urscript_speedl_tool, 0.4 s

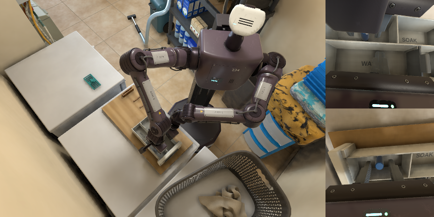R 0 1084 297, 1 100 0, -69 0 72, 40. L 14 1108 356, -51 80 -32, -64 -11 76, 0. Base. Camera 1149, 3 90 44, 100 -3 0

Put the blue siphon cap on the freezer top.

speedl(in_tool([0.000, -0.001, 0.011, 0.00, 0.00, 0.00]), a=5) # right
rq_move(163) # right
speedl(in_tool([0.000, 0.000, 0.000, 0.00, 0.00, 0.00]), a=5) # left
rq_move(255) # left
set_base([0.000, 0.000, 0.000])
